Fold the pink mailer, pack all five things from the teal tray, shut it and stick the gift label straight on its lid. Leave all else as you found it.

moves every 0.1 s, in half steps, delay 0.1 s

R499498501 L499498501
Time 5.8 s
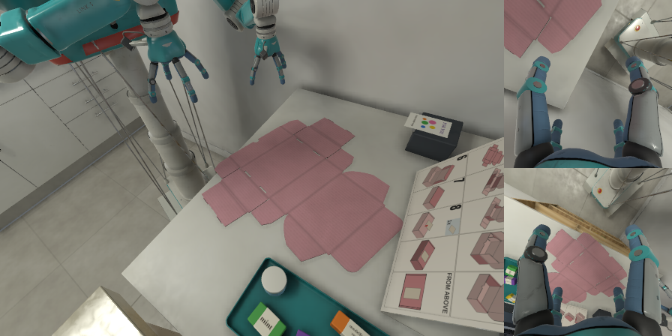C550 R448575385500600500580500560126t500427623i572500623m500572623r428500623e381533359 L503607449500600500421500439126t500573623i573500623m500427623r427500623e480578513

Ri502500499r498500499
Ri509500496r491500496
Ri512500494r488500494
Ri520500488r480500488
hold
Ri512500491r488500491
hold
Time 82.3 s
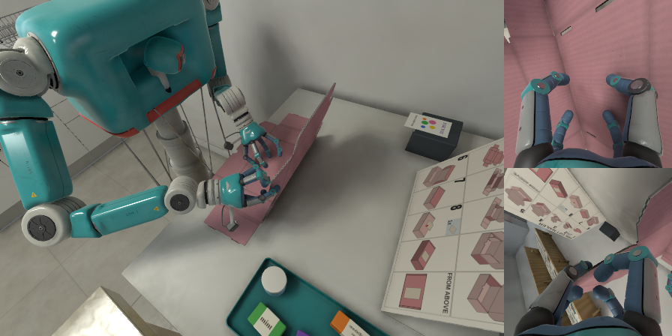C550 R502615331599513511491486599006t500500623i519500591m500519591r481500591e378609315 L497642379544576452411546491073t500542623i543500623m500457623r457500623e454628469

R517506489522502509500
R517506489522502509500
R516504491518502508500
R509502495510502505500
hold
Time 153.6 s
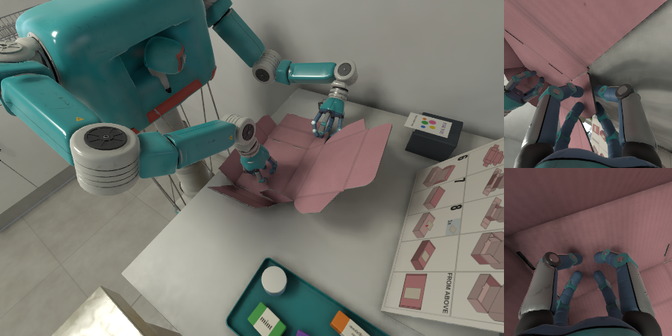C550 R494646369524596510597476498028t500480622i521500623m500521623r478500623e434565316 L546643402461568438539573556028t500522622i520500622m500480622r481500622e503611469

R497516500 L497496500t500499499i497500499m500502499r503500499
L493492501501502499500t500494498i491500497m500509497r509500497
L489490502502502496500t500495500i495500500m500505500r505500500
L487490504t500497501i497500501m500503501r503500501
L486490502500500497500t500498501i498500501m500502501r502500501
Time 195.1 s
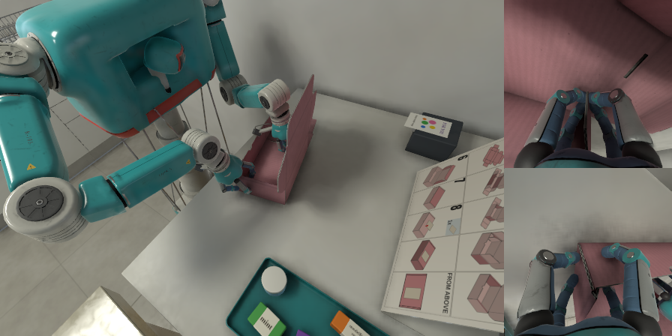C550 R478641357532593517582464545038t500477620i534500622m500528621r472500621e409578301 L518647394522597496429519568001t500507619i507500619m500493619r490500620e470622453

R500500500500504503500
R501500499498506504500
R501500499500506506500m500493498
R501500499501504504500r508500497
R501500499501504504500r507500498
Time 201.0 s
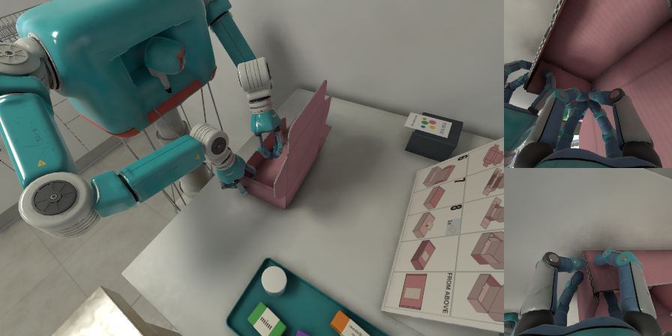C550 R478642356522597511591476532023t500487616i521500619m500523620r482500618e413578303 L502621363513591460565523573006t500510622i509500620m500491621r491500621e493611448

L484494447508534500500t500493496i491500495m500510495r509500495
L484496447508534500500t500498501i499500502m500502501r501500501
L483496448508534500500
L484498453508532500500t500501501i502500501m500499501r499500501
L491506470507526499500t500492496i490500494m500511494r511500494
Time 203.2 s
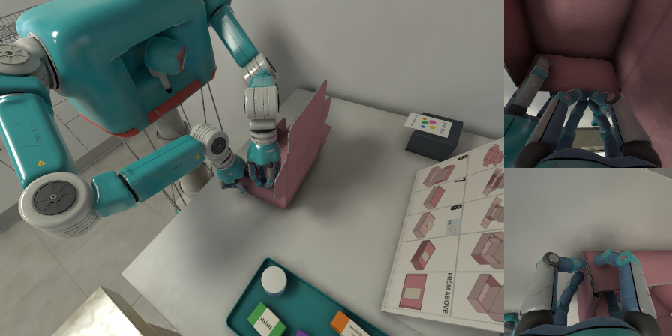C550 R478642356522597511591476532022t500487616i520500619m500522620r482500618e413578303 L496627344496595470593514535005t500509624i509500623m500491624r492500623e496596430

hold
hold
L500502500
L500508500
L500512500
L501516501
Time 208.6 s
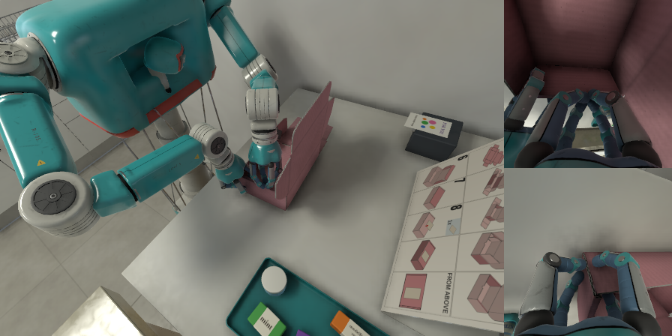C550 R477642356522597511591476532013t500487616i517500618m500514617r484500618e413578303 L497629346497594467593514533007t500510624i505500620m500490624r493500623e496599433

hold
R503502500i490500495 Lm500505497r505500498
hold
R501504499 Lm500506497
hold
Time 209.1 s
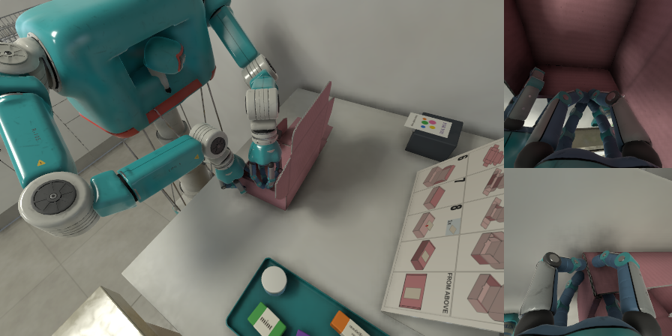C550 R477642356522597511591475532013t500487616i517500618m500514617r484500618e413578303 L497629346497594467593514533007t500510624i505500620m500490624r493500623e496599433

R501506499 Li544500510m500507497
Lr504500499
R504506499 Lm500508496
R504506499
Lm500509496
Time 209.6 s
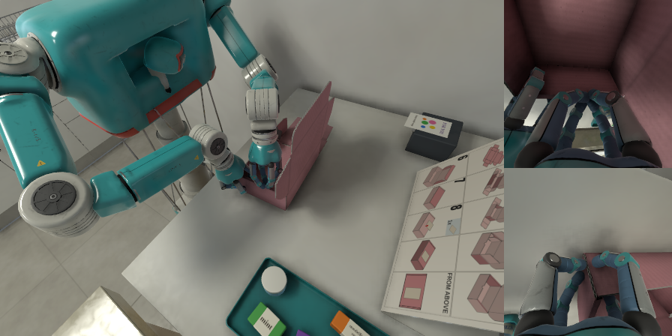C550 R477642356522597511591475532013t500488616i517500617m500514617r484500617e412578303 L497629346497594467593514534007t500510624i506500621m500490624r493500623e496599433

hold
Li543500509m500510495
Lr503500499
hold
Lm500511494
Lr502500499
L501532510t500499499i543500509r501500499
L501522510i544500509
L501510510t500500499i545500509m500510493r499500500
L501498510
Rr511500495 L498490507506502503500t500505499i549500506m500505493r493500500
R500504500 L497486494504510507500t500505500i505500499m500493501r494500500
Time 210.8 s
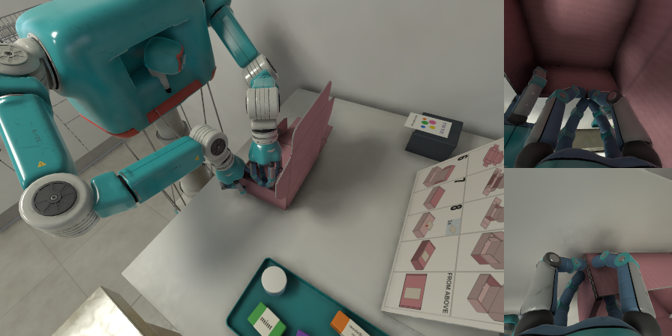C550 R478643356522597511591475532013t500488616i516500617m500514617r485500617e412578303 L497629347497595470593514534002t500510623i529500629m500495621r491500623e497598432

L496488487507516510500t500505500i477500495m500488504r494500500
R499498501 L499498501499498499500t500507501i474500495m500485505r492500501
Lt500506500i482500495
R499498501 Lr496500500
hold
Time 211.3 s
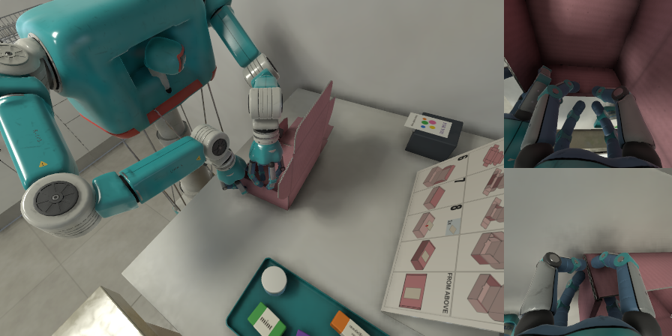C550 R478643356522597511591475532014t500488616i515500617m500515617r486500617e413578303 L497628346494595471593516532022t500518623i524500625m500483623r482500623e497597432

Li498500499
Lm500499500
hold
L499498501
hold
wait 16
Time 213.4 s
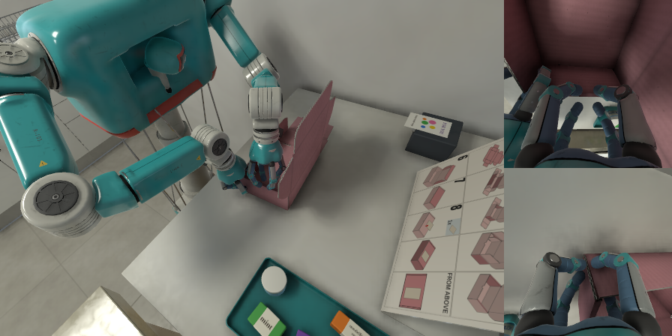C550 R478643356522597511591475532014t500488616i515500617m500515617r486500617e413578303 L497628346494595471593516532027t500520623i520500623m500480623r480500623e497597432

hold
hold
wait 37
L499492499
L497488497
L496486498
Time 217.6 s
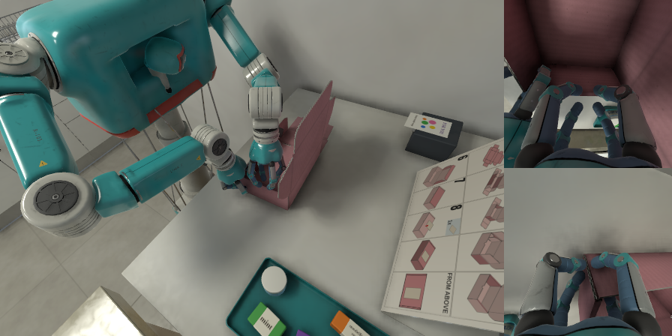C550 R478643356522597511591475532014t500488616i515500617m500515617r486500617e413578303 L497627346494595471593516532027t500520623i520500623m500480623r480500623e497597431

L496488498
L499492493501506501500
L499498487501514504500
L498500486501516507500
L496500487500514506500
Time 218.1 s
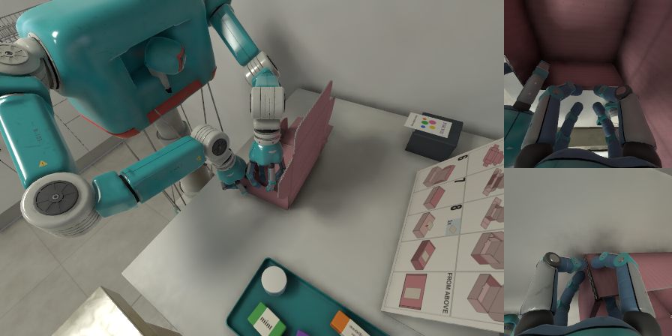C550 R478643356522597511591475532014t500488616i515500617m500515617r486500617e413578303 L496627344489595472595518525027t500520623i520500623m500480623r480500623e497594428

L498502491500510503500
L499504499
hold
L499500501
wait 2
Li501500501
L499502501
L499508501t500500501
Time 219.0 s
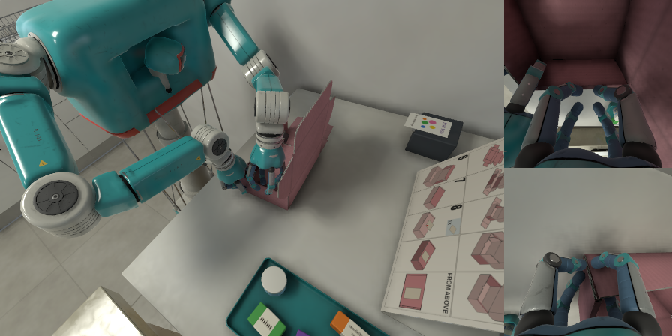C550 R478643356522597511591475532014t500488616i515500617m500515617r486500617e413578303 L496627342487595473596519521027t500520623i519500623m500480623r480500623e497593427

L499514501
L499518501
L497524503
L497528503i503500502
L498530504t500503502i504500502
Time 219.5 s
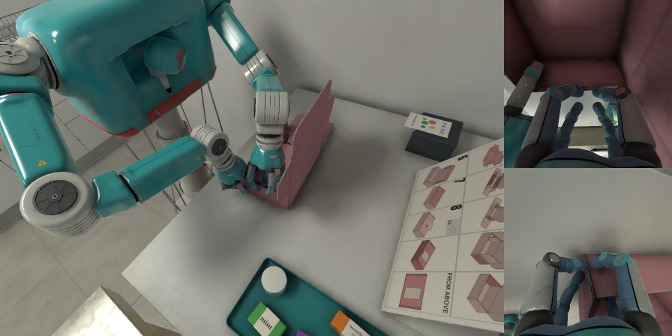C550 R478643356522597511591476532014t500488616i514500617m500514617r485500617e413578303 L496628342488595472596519520024t500517622i517500622m500480623r480500623e497593428

L497532506i505500503
Rm500492496 L497534506t500505503i506500503
Lt500506503i508500504
L497534506t500507504
L497536506t500508504i509500505
Lt500509504i510500505
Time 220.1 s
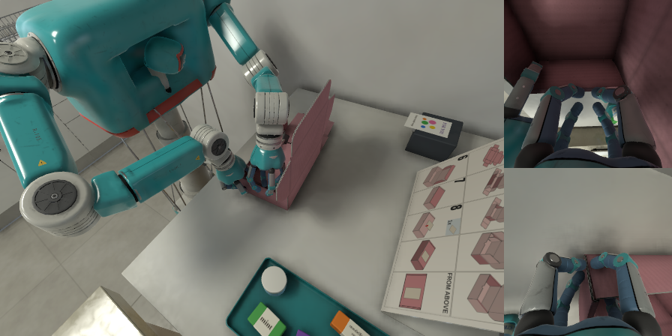C550 R478643356522597511591476532013t500488616i514500617m500514617r485500617e413578303 L496628342488595471596518520023t500516621i516500621m500480623r480500623e497593428

Li511500505
Lt500510505i512500505
Lt500511505i513500506
Lt500512505i514500506
Li515500506
Lt500513506i516500506
Lt500514506
Lt500515506i517500507
Lt500516506i518500507
Li519500507
Rr511500494 Lt500517506i520500507
Rm500492496 Lt500518506i521500507
Li522500507
Lt500519506i523500507
Li524500507
Lt500520506i525500507
Li526500507
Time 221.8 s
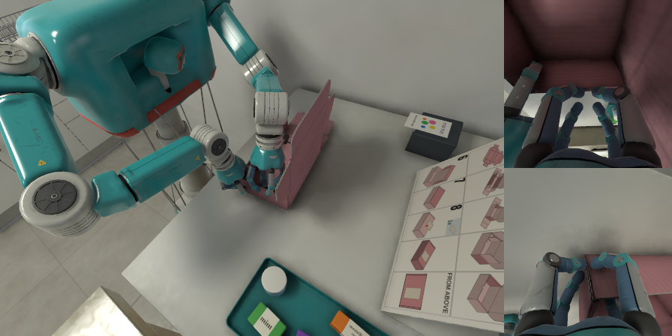C550 R478643356522597511592476532013t500488616i514500617m500514617r485500617e412578303 L496628342488595471596518520023t500517622i516500622m500480623r480500623e497593427

hold
Lt500521506i527500507
Li528500507
Li529500507
Li530500506
Lt500522505i531500506
Li532500506
Li533500506
Lt500522506i533500507
Li534500507
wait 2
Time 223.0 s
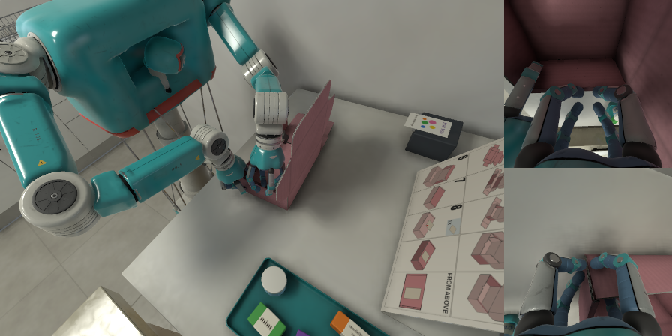C550 R478643356522597511591476532013t500488616i514500617m500514617r485500617e413578303 L496628342488595471596518520025t500518621i517500621m500480623r480500623e497593427

Li535500506
hold
Li535500506
Lt500521507i535500506
hold
Ri494500497 Li535500506
L500538506i535500506
hold
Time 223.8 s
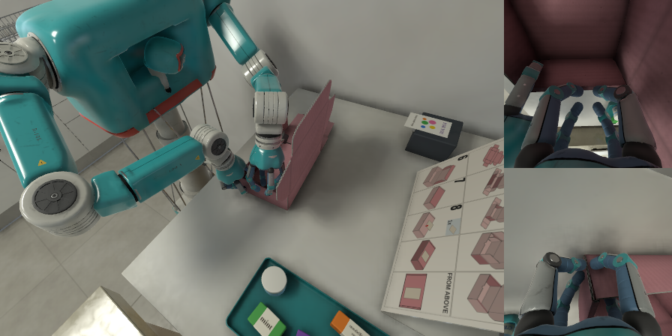C550 R478643356522597511591476532013t500488616i513500616m500514617r485500617e413578303 L496628342488595471596518520026t500519623i519500622m500480623r480500623e497593427

hold
Li535500505
L500538506t500520505
hold
Lt500519505
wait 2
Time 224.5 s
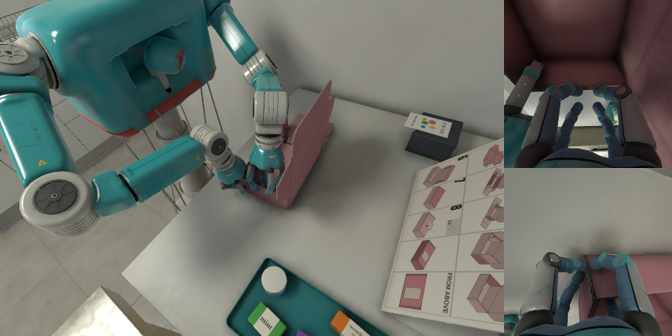C550 R478643356522597511591476532013t500488616i513500616m500514617r485500617e413578303 L496628342488595472596518520026t500519623i519500622m500480623r480500623e497593427

Lt500518505
hold
hold
Lt500517505
hold
hold
Lt500516505i533500505
hold
hold
hold
Lt500515505
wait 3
Lt500514504
hold
Li532500505
hold
hold
Lt500513505
